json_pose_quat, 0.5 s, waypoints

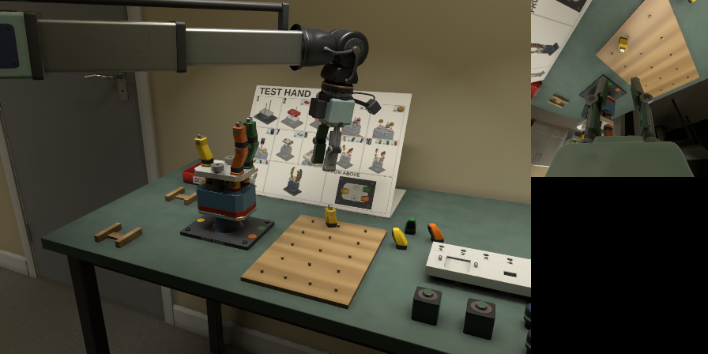R 661 -530 162, -9 13 -99, -63 -77 -4, 37. Base. Camera -176 -850 456, 82 45 -35, 47 -88 -2
{"arm": {"position": [0.661, -0.530, 0.162], "rotation": [0.046, -0.939, 0.335, 0.065], "gripper": 0.037}, "base": [0.000, 0.000, 0.000]}

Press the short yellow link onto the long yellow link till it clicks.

{"arm": {"position": [0.674, -0.546, 0.092], "rotation": [0.039, -0.891, 0.447, 0.074]}}
